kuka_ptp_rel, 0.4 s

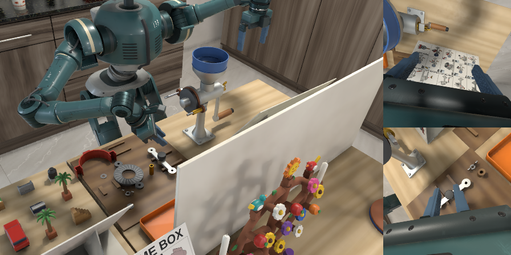R joints 58 53 -50 105 -86 75 -16, 480 -164 927, 16 58 -80, 88 -45 -16, 26. L joints 128 47 -97 88 116 -111 44, 440 265 1150, 0 0 -100, 0 100 0, 110. Torso joints 330. Base. Camera 1192 -697 1682, -58 54 -62, 64 77 7

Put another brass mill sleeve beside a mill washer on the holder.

R: PTP_REL {A1 -17.14, A2 -3.93, A3 13.64, A4 -5.24, A5 25.33, A6 -12.02, A7 -36.36}
